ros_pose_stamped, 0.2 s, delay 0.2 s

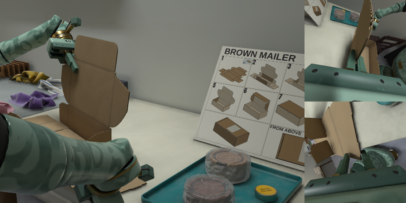R 427 -232 784, 3 72 -70, 11 -70 -71, 35. L 530 160 983, 5 -87 -50, -98 -15 16, 3. Base. Camera 220 -890 1196, 46 84 -28, 88 -47 0
right_pose: {position: {x: 0.4275, y: -0.2322, z: 0.7837}, orientation: {x: -0.920, y: -0.045, z: -0.035, w: 0.387}}
right_gripper: {position: 0.0350}
left_pose: {position: {x: 0.5300, y: 0.1602, z: 0.9833}, orientation: {x: 0.680, y: -0.535, z: 0.333, w: 0.376}}
left_gripper: {position: 0.0027}
base: {forward: 0.0000, left: 0.0000, turn_left: 0.000}

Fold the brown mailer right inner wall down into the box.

right_pose: {position: {x: 0.4277, y: -0.2330, z: 0.7981}, orientation: {x: -0.920, y: -0.046, z: -0.035, w: 0.387}}
right_gripper: {position: 0.0280}
left_pose: {position: {x: 0.5300, y: 0.1603, z: 0.9833}, orientation: {x: 0.680, y: -0.535, z: 0.332, w: 0.375}}
left_gripper: {position: 0.0000}
base: {forward: 0.0000, left: -0.0001, turn_left: 0.000}
